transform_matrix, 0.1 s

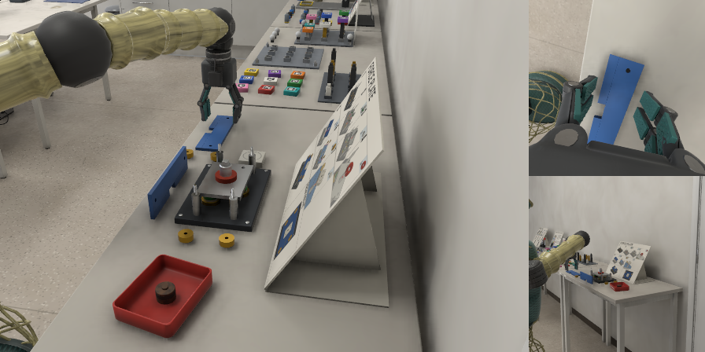R 715 433 858, 1 1 -100, 98 -18 0, 72. Base. Camera 822 -769 1358, 1 87 -50, 100 0 1
matrix: 0.180 0.984 0.005 0.715 0.984 -0.180 0.006 0.433 0.006 0.004 -1.000 0.858; gripper: 0.072
base: 0.000 0.000 0.000

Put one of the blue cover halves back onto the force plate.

matrix: 0.180 0.984 0.004 0.714 0.984 -0.180 0.006 0.433 0.006 0.003 -1.000 0.843
